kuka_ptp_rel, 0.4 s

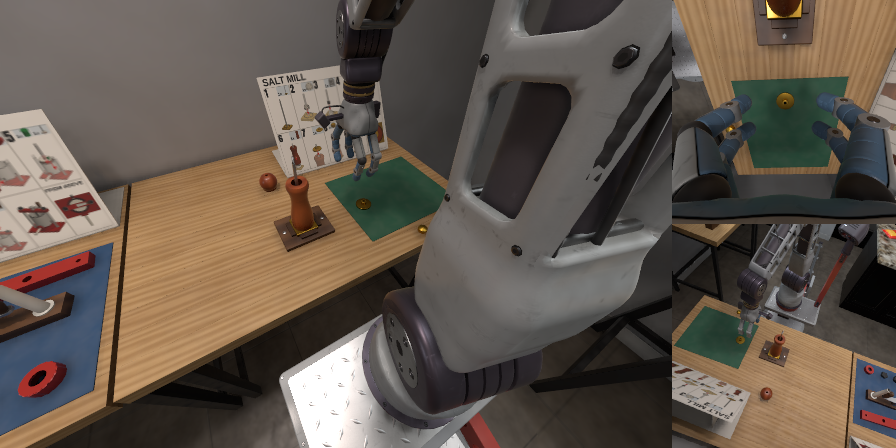R joints 16 6 121 0 53 -16, 692 -108 164, -1 1 -100, 100 0 -1, 71, tips 18 -43 145, 18 44 145, -18 42 144, -18 -44 146. Torso joints 355. Camera 299 153 483, 57 -31 -76, -48 -88 0

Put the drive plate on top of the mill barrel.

PTP_REL {A1 4.02, A2 4.78, A3 1.90, A4 -0.02, A5 -6.68, A6 -4.01}
GRIP(55.6)
SET_thumb({thumb_x 0.0, thumb_y 5.2, thumb_z -7.3})
SET_index({index_x 0.0, index_y -7.1, index_z -9.3})
SET_middle({middle_x 0.0, middle_y -6.5, middle_z -8.8})
SET_ring({ring_x 0.0, ring_y 7.3, ring_z -9.3})
